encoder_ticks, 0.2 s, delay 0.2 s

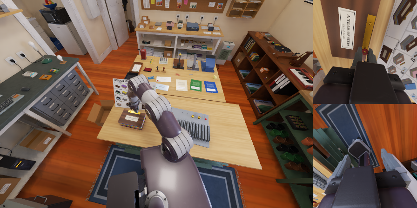R joints 50 10 22 120 0 28 -16, 254 -417 307, 1 -1 -100, -56 -83 0, 94. L joints 114 62 13 75 0 30 42, -135 617 122, 0 1 -100, 39 92 1, 19. Torso joints 908. Base. Head 80 53. Camera -48 74 921, 10 59 -80, 99 -17 0
2615,2158,2295,3416,2051,2364,1865,94,3351,2749,2194,2904,2051,2389,2529,19,908,0,0,2048,2959,2656

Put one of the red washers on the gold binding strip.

2615,2158,2295,3416,2051,2364,1864,94,3341,2778,2204,2890,2052,2364,2539,0,908,0,0,2048,2958,2656
